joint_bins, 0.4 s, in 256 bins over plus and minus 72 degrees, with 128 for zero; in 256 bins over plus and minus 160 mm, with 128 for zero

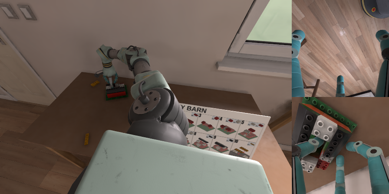R joints 59 69 -68 48 -120 90 -165, 428 -687 823, 3 -2 -100, 44 -90 4, 43, tips 0 -46 147, 19 11 146, -19 10 147. L joints 110 39 66 113 -70 -115 -28, 51 606 1086, 0 0 -100, 0 -100 0, 142, tips 0 82 147, 71 -41 147, -71 -41 147. Torso joints 368. Base. Head -78 47. Camera 41 -78 1402, 14 -66 -73, -98 -21 0

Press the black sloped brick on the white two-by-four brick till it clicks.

132 130 127 131 125 133 128 76 128 129 128 128 128 128 128 128 128 128 128 128 128 128 128 128 255 128 128 128 128 128 128 128 128 128 128 128 128 128 128 128
